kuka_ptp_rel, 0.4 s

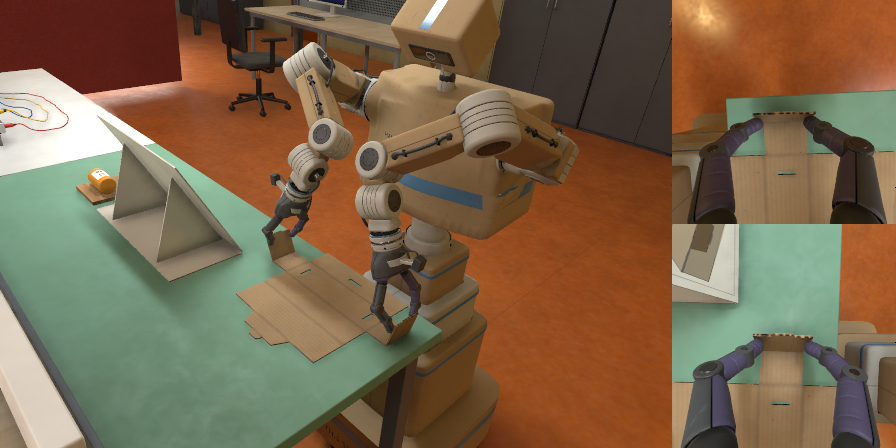R joints 121 -14 -129 82 -73 33 -4, 400 -144 53, -1 -37 -93, -100 2 0, 47, tips 0 -32 145, 0 32 147. L joints 122 3 -129 95 -74 23 -10, 408 237 53, 0 37 -93, 100 -2 0, 47, tips 0 31 145, 0 -33 146. Torso joints 380. Base. Camera 1053 690 695, -61 -62 -49, -73 68 6

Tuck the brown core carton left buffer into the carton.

R: GRIP(32.4)
R: SET_thumb({thumb_x 0.0, thumb_y -11.1, thumb_z 4.0})
R: SET_index({index_x 0.0, index_y 13.0, index_z 6.0})
L: PTP_REL {A1 -0.05, A2 0.25, A3 0.06, A4 0.00, A5 0.14, A6 0.14, A7 -0.25}
L: GRIP(32.6)
L: SET_thumb({thumb_x 0.0, thumb_y 11.8, thumb_z 4.2})
L: SET_index({index_x 0.0, index_y -13.2, index_z 6.1})
